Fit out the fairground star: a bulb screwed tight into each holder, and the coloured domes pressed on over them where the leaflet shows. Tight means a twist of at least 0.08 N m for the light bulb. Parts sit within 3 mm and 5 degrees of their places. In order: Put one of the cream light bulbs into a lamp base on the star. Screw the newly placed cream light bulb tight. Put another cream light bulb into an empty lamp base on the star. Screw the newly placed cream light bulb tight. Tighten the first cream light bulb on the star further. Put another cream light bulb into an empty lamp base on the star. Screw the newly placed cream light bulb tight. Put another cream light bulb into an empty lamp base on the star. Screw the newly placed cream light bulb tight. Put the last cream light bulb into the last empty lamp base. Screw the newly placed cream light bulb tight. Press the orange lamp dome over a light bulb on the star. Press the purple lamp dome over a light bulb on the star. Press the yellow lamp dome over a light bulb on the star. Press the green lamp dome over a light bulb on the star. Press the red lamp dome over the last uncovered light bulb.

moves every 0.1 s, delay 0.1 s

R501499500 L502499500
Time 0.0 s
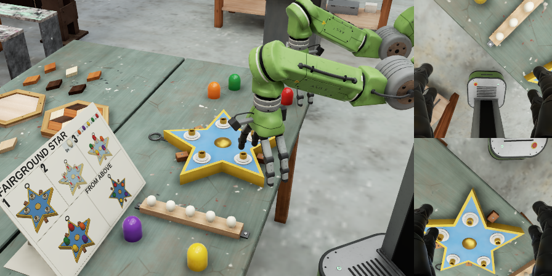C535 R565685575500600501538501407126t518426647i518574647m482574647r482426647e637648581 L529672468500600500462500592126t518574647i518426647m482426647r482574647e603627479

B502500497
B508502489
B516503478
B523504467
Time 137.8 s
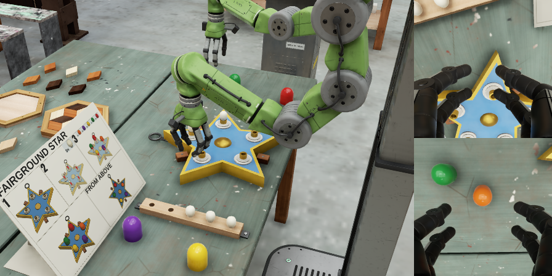C535 R504698665500600501466501406082t518451647i518549647m482549647r482451647e562644614 L485703519500600500409500542028t519523646i518478646m482479646r482522646e553665492

L500502458499452500500t500501501i500499501m500499501
L500503459500452500500t500496499i500505499m500506499r500495499
L500505459499452500500t500499500i500501501m500500501r500499501
L500510461499452500500
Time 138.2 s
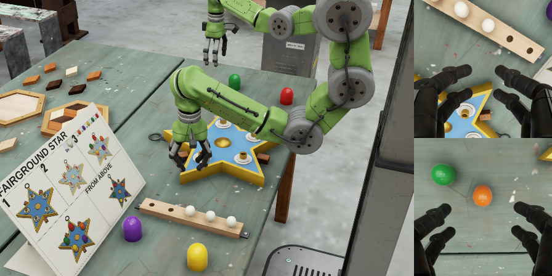C535 R504698665500600501466501406082t518451647i518549647m482549647r482451647e562644614 L485705499500600500408500462026t519521646i518479646m482480646r482521646e557666489

L501517464499452500500i500498501m500497501r500502501
L501524470499454500500m500499500
L501530478499456500500
L501533487500466500500
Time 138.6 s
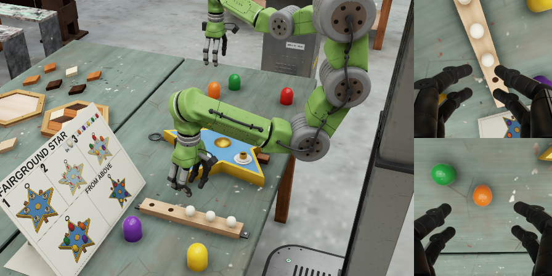C535 R504698665500600501466501406082t518451647i518549647m482549647r482451647e562644614 L485715488500600500446500416028t519522646i518478647m482478647r482523647e560670487

L501533494500478500500
L501529498500488501500e503507500
L501522500
L501514500500499501500
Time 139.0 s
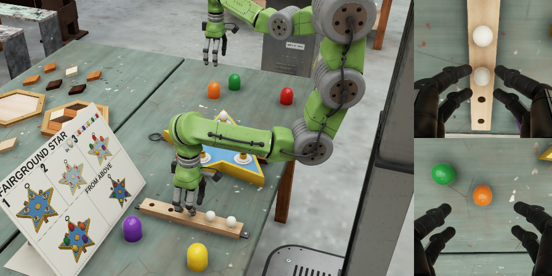C535 R504698665500600501466501406082t518451647i518549647m482549647r482451647e562645614 L484728487500600500466501406028t519522646i518478647m482478647r482523647e562673487

L500508500
hold
hold
hold
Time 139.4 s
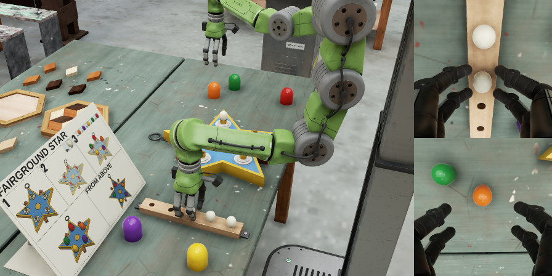C535 R504698665500600501466501406082t518451647i518549647m482549647r482451647e561644614 L484730487500600500466500406028t519522646i518478647m482478647r482523647e562673487

Lt500495500i500505500m500505500r500495500
hold
Li500505500m500505500r500495500
Lt500495500i500506500m500505500r500495500
Lt500495500i500506500m500505500r500495500
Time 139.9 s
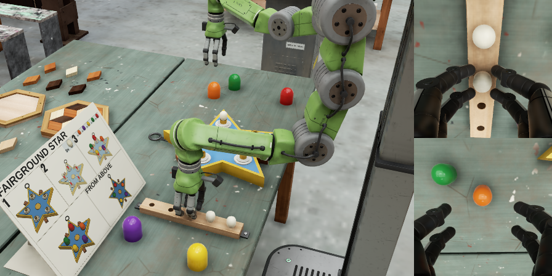C535 R504698665500600501466501406082t518451647i518549647m482549647r482451647e561644614 L484730487500600500466500406017t519517646i518483647m482483647r482517647e562673487

Li500506500m500505500r500495500
Lt500495500i500506500m500506500r500495500
Lt500495500i500506500m500506500r500495500
Li500506500m500506500r500495500
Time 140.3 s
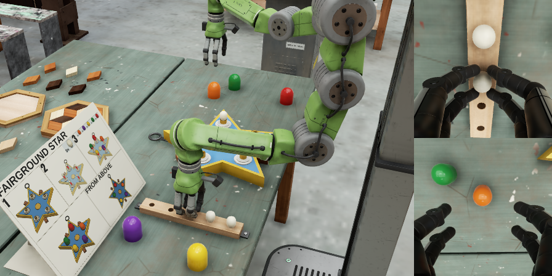C535 R504698665500600501466501406082t518451647i518549647m482549647r482451647e561644614 L484730487500600500466500406004t519510646i518490647m482489647r482512647e562673487

Lt500495500i500506500m500506500r500495500
Lt500495500m500505500r500495500
Lt500499500i500503499m500502499r500498499
Lt500492496i500513494m500512494r500488495
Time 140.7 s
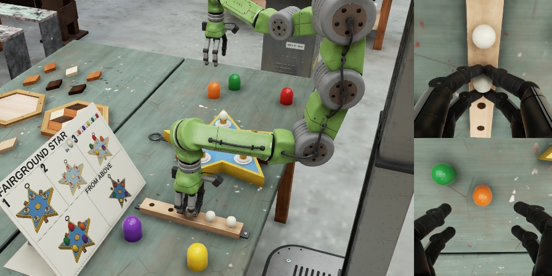C535 R504698665500600501466501406082t518451647i518549647m482549647r482451647e561644614 L484730487500600500466500406000t519507647i518494648m482494647r482508647e562673487

Lt500486492i500522488m500521488r500479489
Lt500482490i500527484m500526485r500474486
Lm500525486
Li500525485
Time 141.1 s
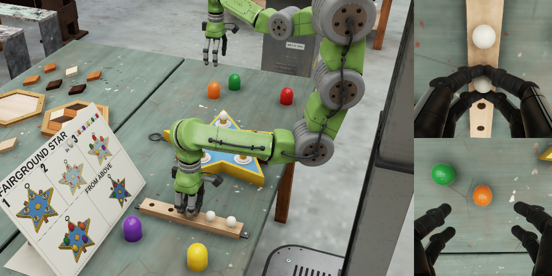C535 R504698665500600501466501406082t518451647i518549647m482549647r482451647e561644614 L484730487500600500466500406000t519506646i518495647m482495646r482506646e562673487

hold
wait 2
L501498499
L501494499
L501489499
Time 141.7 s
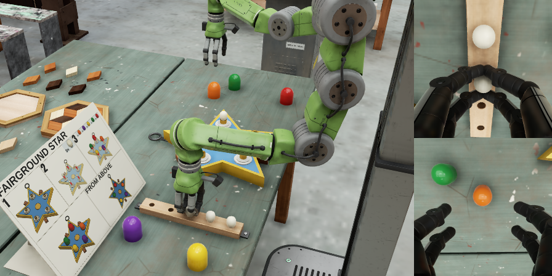C535 R504698665500600501466501406082t518451647i518549647m482549647r482451647e561644614 L484729487500600500466500406000t519506646i518495647m482496646r482506646e562673487

L501484500
L501478501
L502473502500499499500
L504468505500496499500
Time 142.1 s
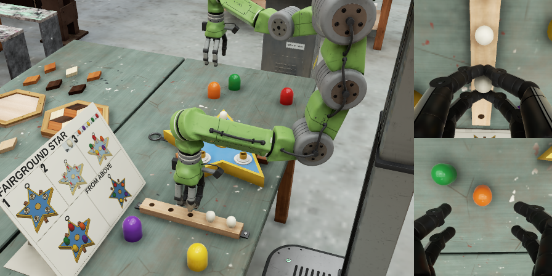C535 R504698665500600501466501406082t518451647i518549647m482549647r482451647e561644614 L485719488500600500467500406000t519506646i518495647m482496646r482506646e561672487

L506466510500493500500
L511469518500491500500
L515474525500490499500
L518482530500489499500e507491501
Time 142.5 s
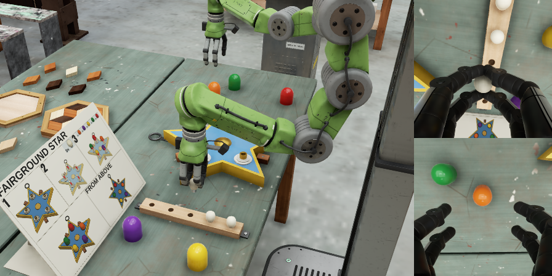C535 R504698665500600501466501406082t518451647i518549647m482549647r482451647e561644614 L489706495500600500479500402000t519506646i518495647m482496646r482506646e562670488

Re499501501 L520489533500489499500
L521494533501489499500e511492499
L521499533501489499500
L521500534501489500500e508495498
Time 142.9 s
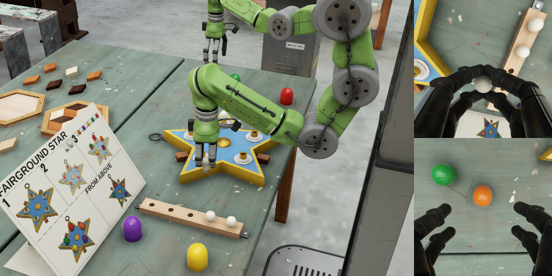C535 R504698665500600501466501406082t518451647i518549647m482549647r482451647e561644614 L498703510500600500496500400000t519506646i518495647m482496646r482506646e567667487

Re499504501 L521501534501489500500
L522500534501489500500e503496498
Re499502501 L522500534501489500500
L521499535501489500500e498493500
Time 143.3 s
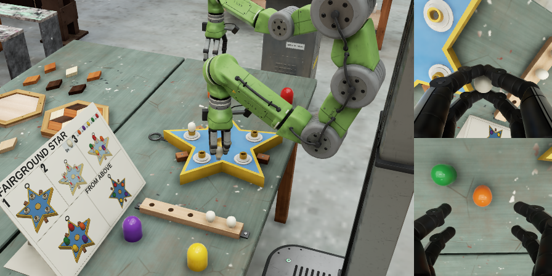C535 R504698665500600501466501406082t518451647i518549647m482549647r482451647e561644614 L508703527499600499515499401000t519506646i518495647m482496646r482506646e569666486

Re499502500 L520501534501489499500
L520500534501489500500e494497504
L521501534501489500500
L521498534501488500500
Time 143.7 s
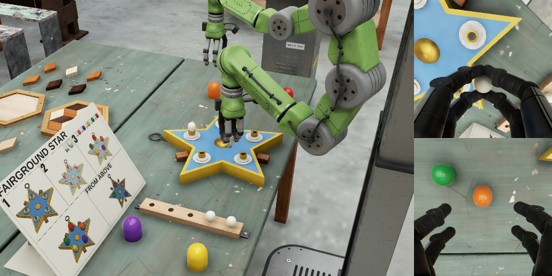C535 R504698665500600501466501406082t518451647i518549647m482549647r482451647e561644614 L515703541500600499529499404000t519506646i518495647m482496646r482506646e567665488

L521499534501488499500
L521499534502489499500e492498513
Re499502501 L521500534501489500500
L521501534501489500500e493498517
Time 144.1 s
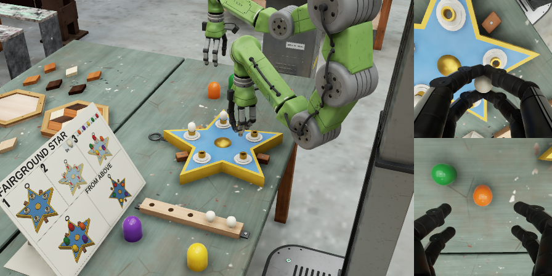C535 R504698665500600501466501406082t518451647i518549647m482549647r482451647e561644614 L524703556500600499545500411000t519506646i518495647m482496646r482506646e563665494

L521502534501489499500
L520504533501490499500
L520509530501491500500
L516513525501493500500e498508515
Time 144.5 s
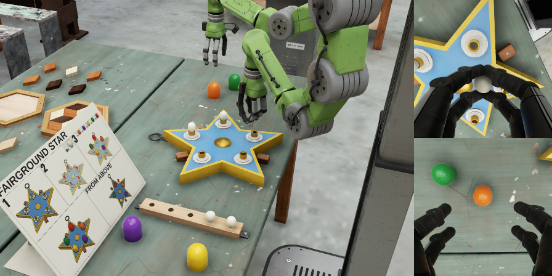C535 R504698665500600501466501406082t518451647i518549647m482549647r482451647e561644614 L533706571500600499559499419000t519506646i518495647m482496646r482506646e561665502

L511517518502495500500
L506518509
L502515502501499500500
L500511499
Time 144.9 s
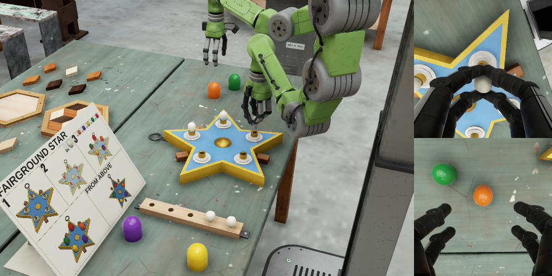C535 R504698665500600501466501406082t518451647i518549647m482549647r482451647e561645614 L536714576500600499562500422000t519506646i518495647m482496646r482506646e561667505

L500506499
hold
hold
L500500499
hold
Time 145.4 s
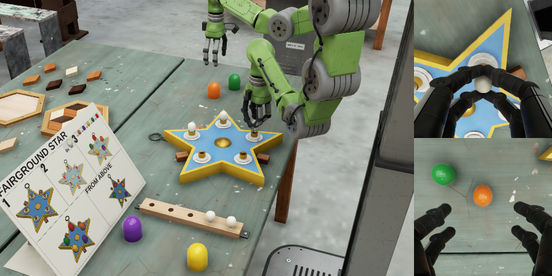C535 R504698665500600501466501406082t518451647i518549647m482549647r482451647e561645615 L536715576500600500562500422000t519506646i518495647m482496646r482506646e561667504

L501499498501499500500
L501500498501492500500
L501501498500485500500
L501501499500484500500
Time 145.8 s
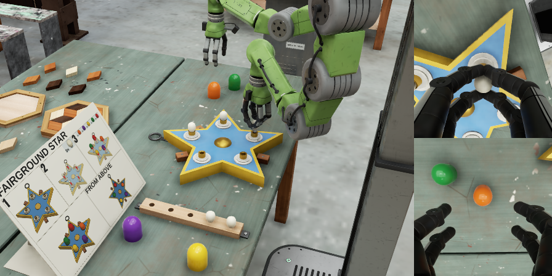C535 R504698665500600501466501406082t518451647i518549647m482549647r482451647e561645614 L536716576500600501569501427000t519506646i518495647m482496646r482506646e562668504

L501502499500486500500
L501502499500490500500
L501502499500493500500
hold
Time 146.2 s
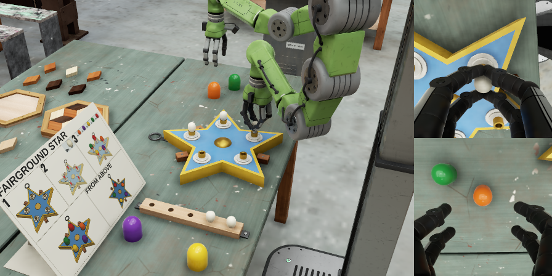C535 R504698665500600501466501406082t518451647i518549647m482549647r482451647e561645615 L536717576500600500581500442000t519506646i518495647m482496646r482506646e562668504

L500501498
L500501499
L501501499
hold
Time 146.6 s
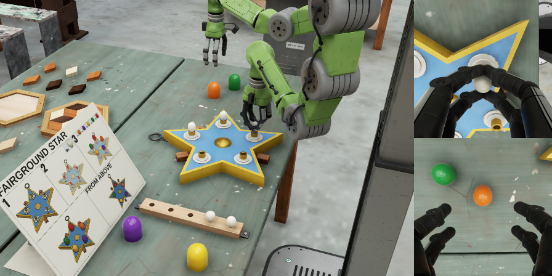C535 R504698665500600501466501406082t518451647i518549647m482549647r482451647e561645614 L536717576500600500582500443000t519505646i518495647m482495646r482506646e562668504

hold
L501501499500508500500
L501501498500519500500
L501500498500533500500
L501500498500546500500
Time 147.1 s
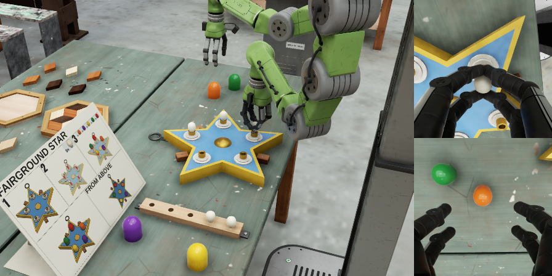C535 R504698665500600501466501406082t518451647i518549647m482549647r482451647e561645615 L536717576500600500569500428000t519505646i518495647m482496646r482506646e562668504

L501501498500551500500
L500501498500551500500
L500500498500551500500
L501500499500552500500
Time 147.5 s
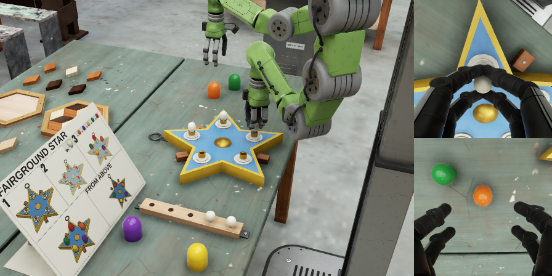C535 R504698665500600501466501406082t518451647i518549647m482549647r482451647e561645614 L536717576500600500500500400000t519505646i518495647m482496646r482506646e562667504

L501501499500552500500
L500501498500552500500
L500501498500551500500
L501500499500551500500
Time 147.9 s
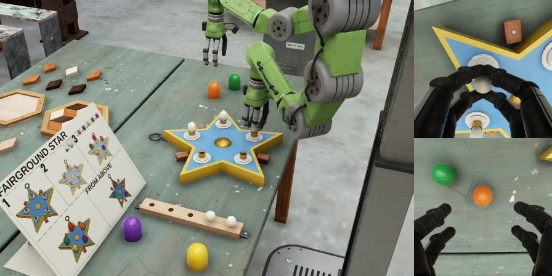C535 R504698665500600501466501406082t518451647i518549647m482549647r482451647e561645614 L536718576500600500429500429000t519505646i518495647m482496646r482506646e562666503

L501500498500551500500
L500501498500552500500
L500501498500552500500
L501501498500551501500
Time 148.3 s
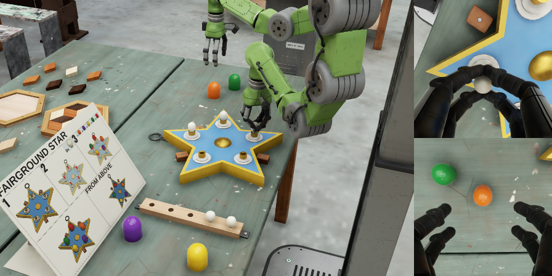C535 R504698665500600501466501406082t518451647i518549647m482549647r482451647e561645614 L537718576501600500400501500000t519505646i518495647m482496646r482506646e562665503

L500501498500551501500
L500501499500551500500
L500500499500552500500
L500500498500552500500
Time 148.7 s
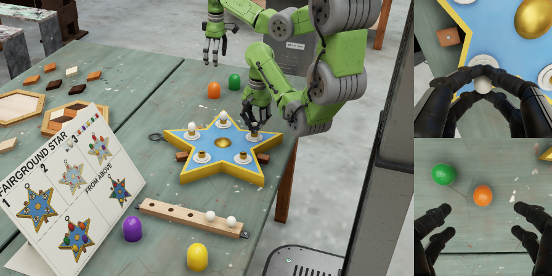C535 R504698665500600501466501406082t518451647i518549647m482549647r482451647e561645614 L537718576500600500436500577000t519505646i518495647m482496646r482506646e562664504

L501501499500552500500
L501501499500551500500
L500500499501551500500
L500500499501551500500
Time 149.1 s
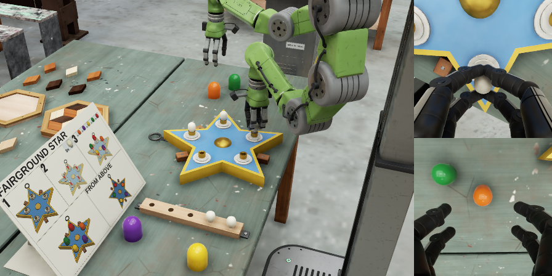C535 R504698665500600501466501406082t518451647i518549647m482549647r482451647e561645614 L536718576500600499499501600000t519505646i518495647m482496646r482506646e562663504

L501500499500552500500
L501500499500552500500
L501501499500551500500
L501501498501552500500
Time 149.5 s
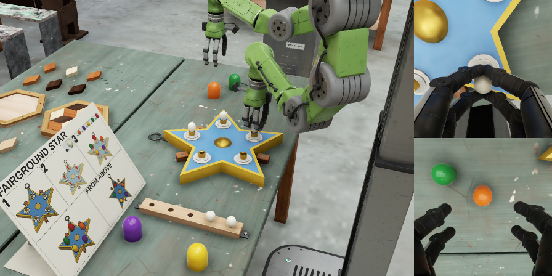C535 R504698665500600501466501406082t518451647i518549647m482549647r482451647e561645615 L536718576500600500570500572000t519505646i518495647m482496646r482506646e562661504

L501500498501552500500
L501500498500549500500
L501501499500538500500
L501500499500525500500
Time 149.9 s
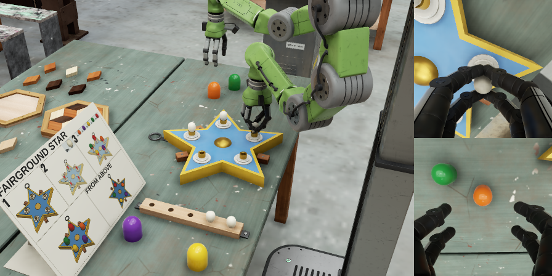C535 R504698665500600501466501406082t518451647i518549647m482549647r482451647e561645615 L536718576500600500600500506000t519505646i518495647m482496646r482506646e562660503

L501500498500512500500
L501500498500504500500
Lt500485493i500523487m500522488r500478488
Lt500484491i500525485m500524486r500476486
